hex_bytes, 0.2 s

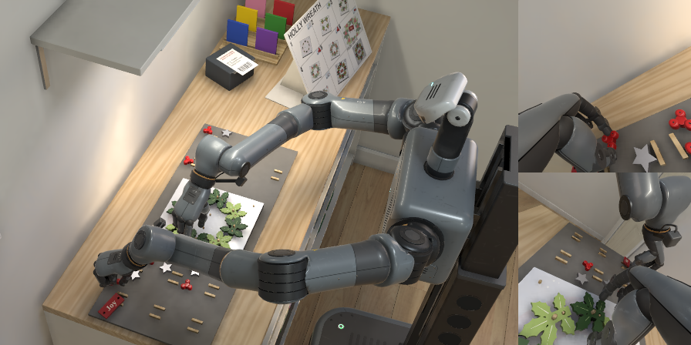R -63 1422 1100, 1 100 0, -55 1 -83, 31, tips 17 13 124, 26 78 125, 6 44 75, -13 40 67. L -243 1448 960, 0 100 0, 99 0 -10, 7, tips 17 -30 123, 25 -62 124, 6 -45 64, -14 -43 57. Base. Camera 1486, 5 73 68, 100 -7 0

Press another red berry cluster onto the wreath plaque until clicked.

6FE6807A3805811B63C0080D7EB80180A80C8018008007F28008008009229C26E67FF7FEA13FFF800800800800800800800800800800800800800800800
